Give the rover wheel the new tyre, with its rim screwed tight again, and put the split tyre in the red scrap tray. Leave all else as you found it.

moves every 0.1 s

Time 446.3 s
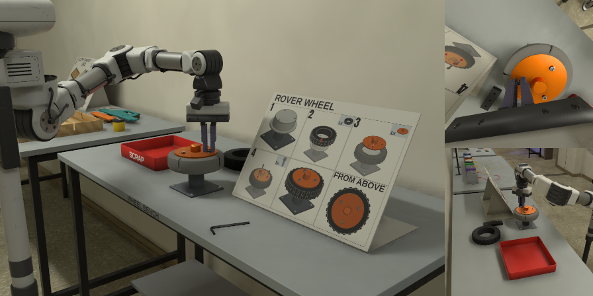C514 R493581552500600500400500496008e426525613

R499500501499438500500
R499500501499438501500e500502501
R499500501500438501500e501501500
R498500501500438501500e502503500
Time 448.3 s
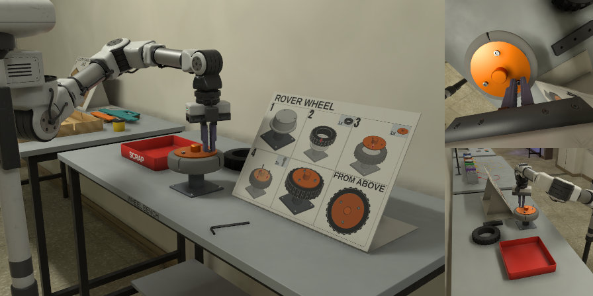C514 R493581553500600500595500531015e425521612

hold
hold
hold
R500500500500502500500
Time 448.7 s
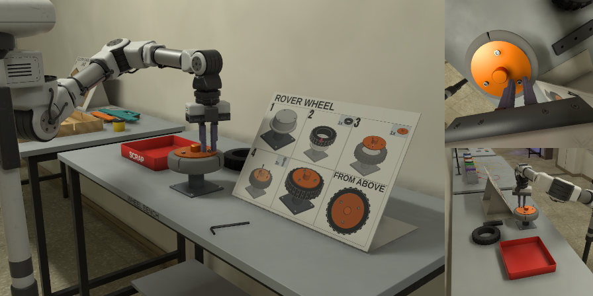C514 R493581553500600500595500530016e425521612

R500500500500520500500
R500500500500544500500
R500500500500558500500
R501500500501561500500e507522505
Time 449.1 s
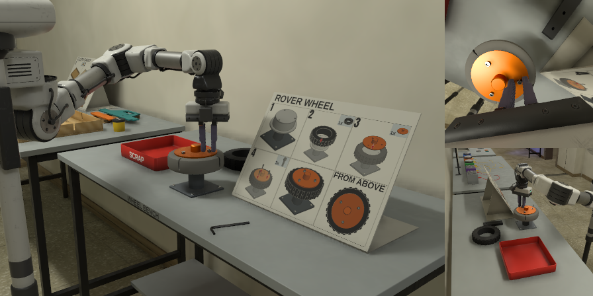C514 R493581553500600500598500479016e426526613

R500500500501562500500
R500500500501562500500
R500500500501562500500
R500500500500562500500
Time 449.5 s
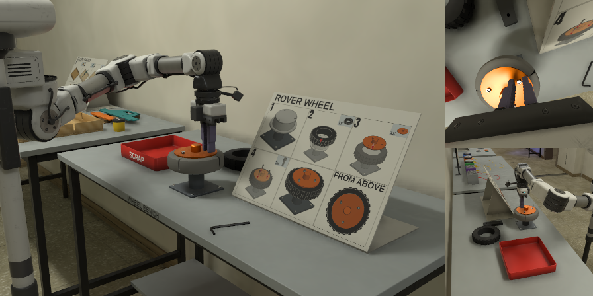C514 R493581552500600500544500410016e429533614

R500500500500562500500
R500500500500562500500e501505501
R500500500501562500500
R500500500501562500500e502505500
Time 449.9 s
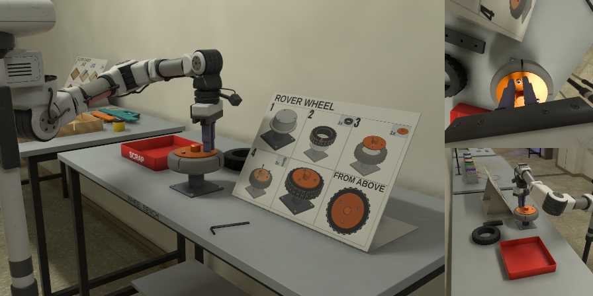C514 R493581553500600500457500410016e430537615

R500501500500562500500e498496500
R500500500500562500500
R500499500501562500500e501502500
R500500500501562500500e499497500
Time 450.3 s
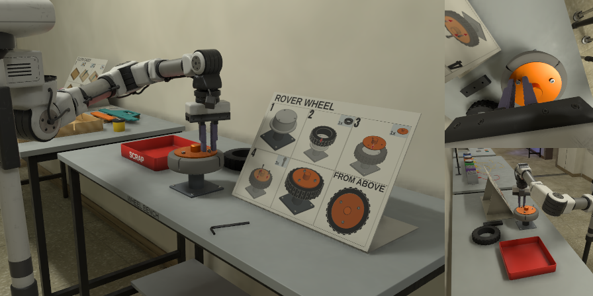C514 R493581552500600500403500477016e430538615

R500501500501562500500
R500500500500562500500e500501500
R500500500500562500500e499498500
R500500501501562500500
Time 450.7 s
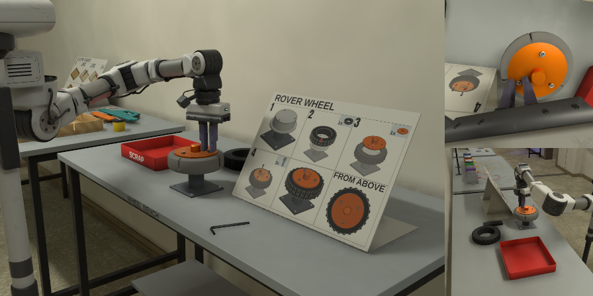C514 R493581553500600500415500553016e429537615

R500500500501562500500e500499500
R500501499500562500500e500497499
R500500500500562500500
R500500500501561500500
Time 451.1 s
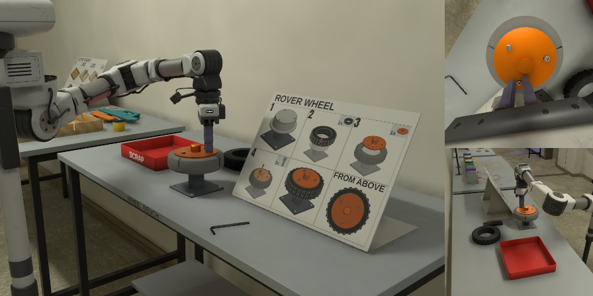C514 R493581552500600500500500600016e429537615

R500500500501542500500
R500500500500518500500
hold
R500500500500500500500
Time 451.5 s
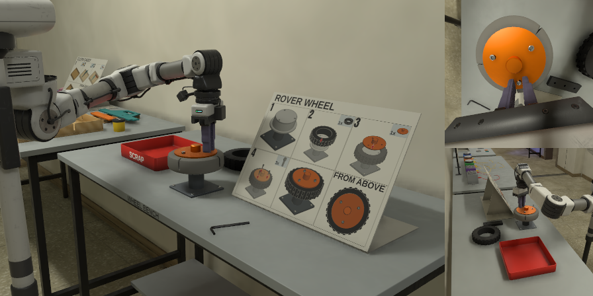C514 R493581553500600500537500593016e430540615

R500500500500500500484
hold
hold
hold
hold
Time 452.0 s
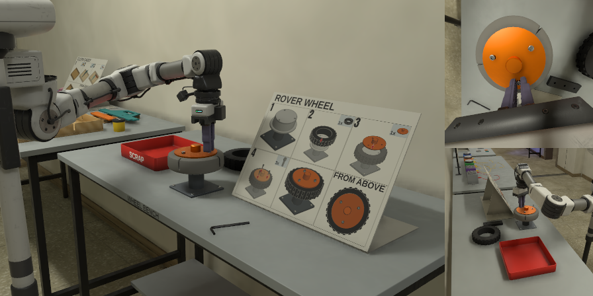C514 R493581553500600500537500593009e430540615

hold
R500500500500498500500
R500500500500479500500
R500500500500456500500
R500500500500442500500
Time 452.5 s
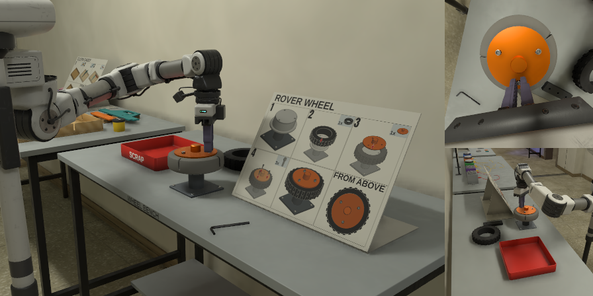C514 R493581553500600500507500600009e430538615

R500500500500439500500
R500500500499438500500
R500500500499438500500
R500500500499438500500
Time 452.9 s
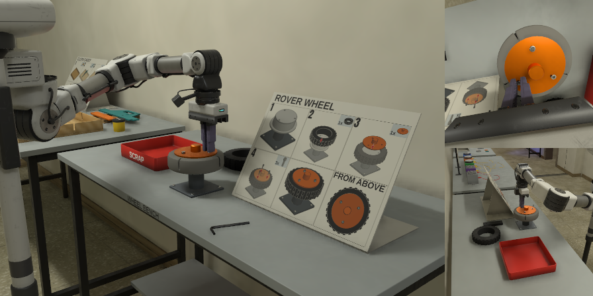C514 R493581552500600500427500568009e428531614

R500500501500438500500
R500500501500438500500e496486497
R500500501499438500500e498494499
R499500501499438500500e499496499
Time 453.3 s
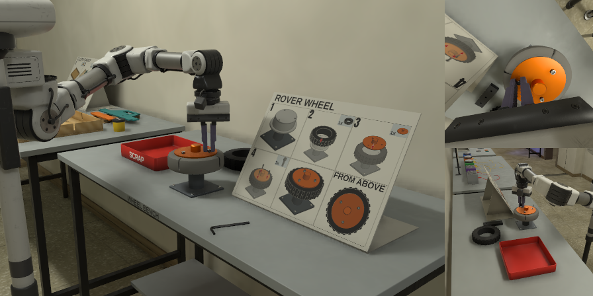C514 R493581552500600500400500496008e426526613

R499500501500438501500e500500500
R499500501500438501500
R499500501500438501500e500502501
R498500501500438500500e500502501
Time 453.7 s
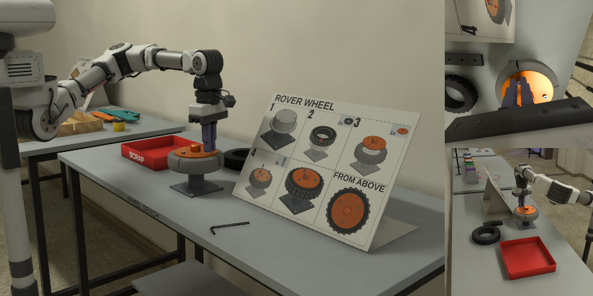C514 R493581552500600500450500413008e426525613

R498500500499438500500e500503501
R498500500499438501500e499499500
R498500500499438501500e502503500
R498500500500438501500e501501500
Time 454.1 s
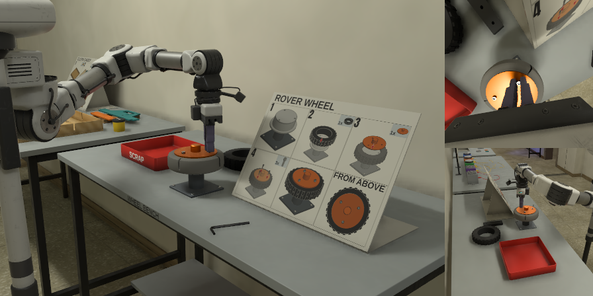C514 R493581553500600500537500407008e426525613

R498500499500438501500e500499500
R498500499499438501500e500500500
R498500499499438501500e499497499
R499500499499438500500e501502500
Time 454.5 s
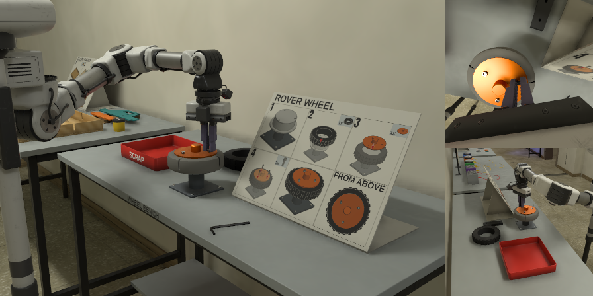C514 R493581553500600500592500461008e426525613

R499500499499440500500e500499500
R499500499499459500500
R499500499500482501500
hold
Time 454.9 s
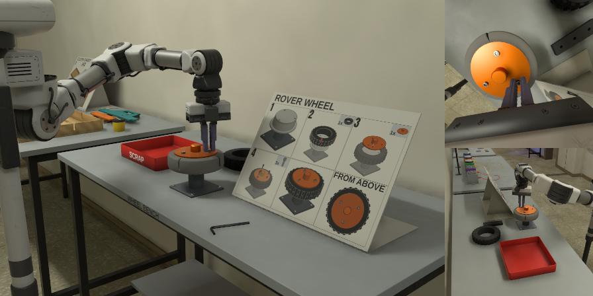C514 R493581553500600500595500530008e426523612

hold
R500500499499501500514
R500500499499501500507
hold
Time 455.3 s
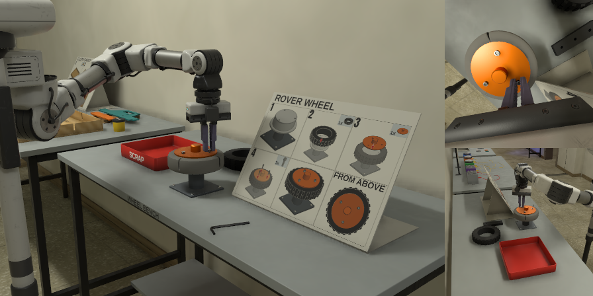C514 R493581553500600500595500531008e426523612

hold
hold
hold
R500500500500502500500
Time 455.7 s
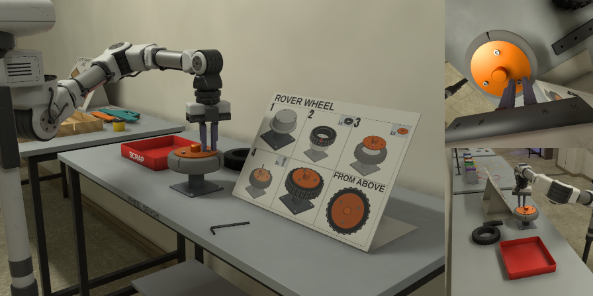C514 R493581553500600500595500530015e426523612

R500500500500519500500
R500500500501540500500
R500500500501553500500
R500500500500557500500e505520504
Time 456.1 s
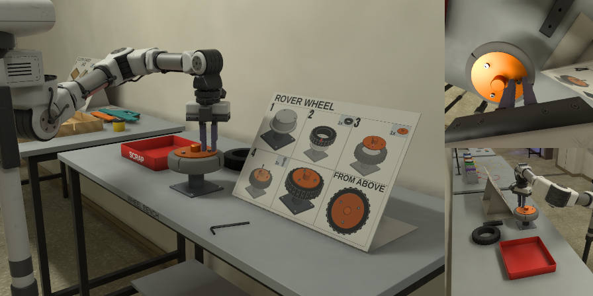C514 R493581553500600500599500483015e427527613

R500500500500557500500
R500500500501557500500
R500500500501557500500
R500500500500557500500e505518502
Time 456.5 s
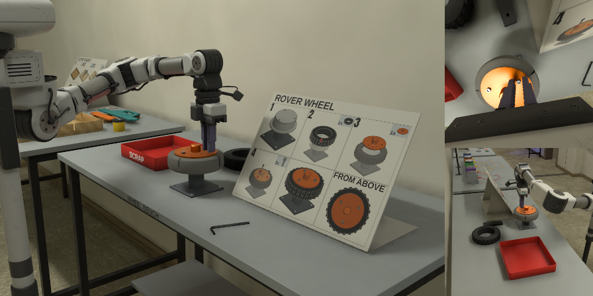C514 R493581552500600500545500411015e429534614

R500500501500557500500e502511502
R500500500500557500500e500500500
R500500500501557500500
R500500500501557500500e500500500
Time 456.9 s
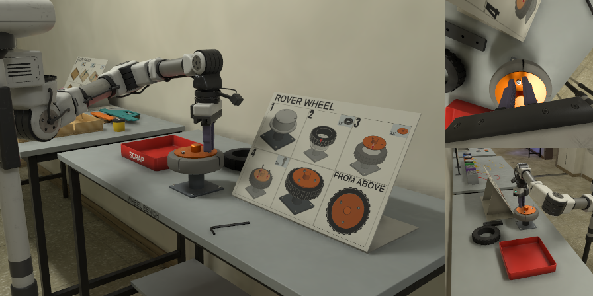C514 R493581553500600500474500403015e430537615

R500500500500558500500e498495500
R500500500500557500500
R500500500500557500500e500503501
R500501500500557500500e499497500
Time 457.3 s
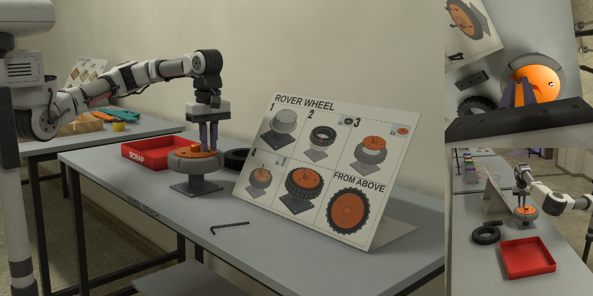C514 R493581553500600500407500463015e430537615

R500500500501557500500
R500499500501557500500
R500500500500558500500e499499500
R500501500500557500500
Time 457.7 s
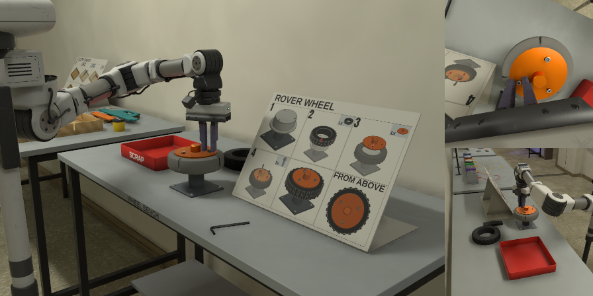C514 R493581553500600500410500544015e430537615

R500500500501557500500e501503500
R500500500500557500500e498495500
R500500500501557500500
R500499500501556500500
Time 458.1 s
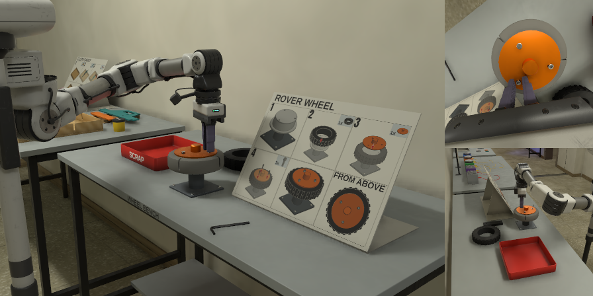C514 R493581552500600500471500596015e429536615

R500500500500539500500
R500501501500517500500
hold
hold
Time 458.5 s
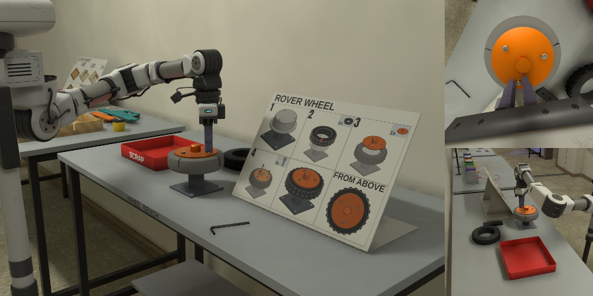C514 R493581553500600500496500600015e430539615

R500500499500499500484
hold
hold
hold
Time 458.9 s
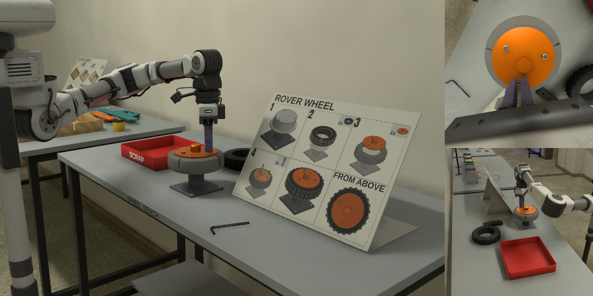C514 R493581552500600500495500600008e430539615

R500500500500499500500
R500500500500481500500
R500500500500459500500
R500500500499446500500
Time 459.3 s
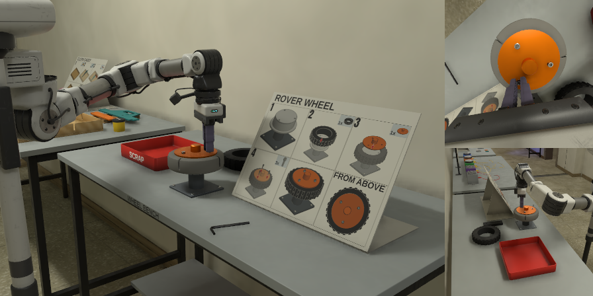C514 R493581552500600500458500591008e430537615

R500500500499443500500
R500500500499442500500
R500500500500442500500
R500500500500442500500
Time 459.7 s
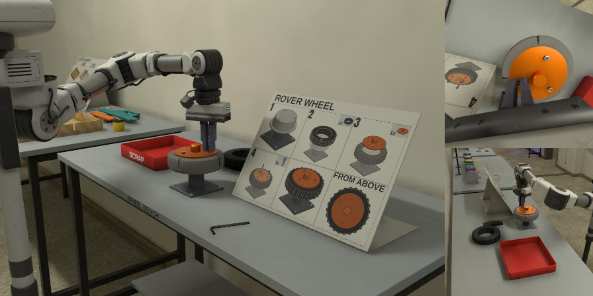C514 R493581552500600500405500530008e428530614

R500500501499442500500
R500500501499442500500e496489498
R499500501500442500500e499496499
R499500500500442500500e499496499
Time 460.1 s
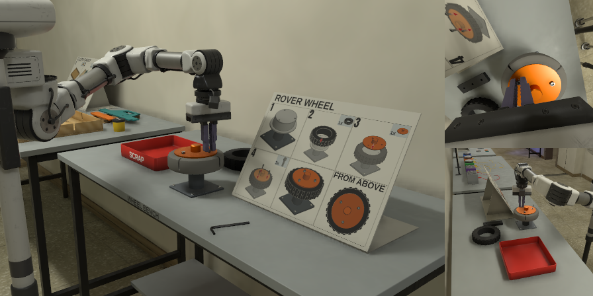C514 R493581552500600500414500449008e426526613

R499500500499442501500e501502500
R499500500499442501500
R499500500500442501500e500500500
R498500500500442500500e500500500
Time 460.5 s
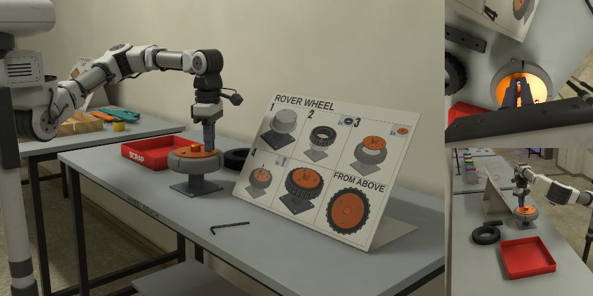C514 R493581553500600500481500402008e426525613

R498500500499442500500e499501501
R498500500499442500500e500502501
R498500499499442501500e501499499
R498500499499442501500e502503500
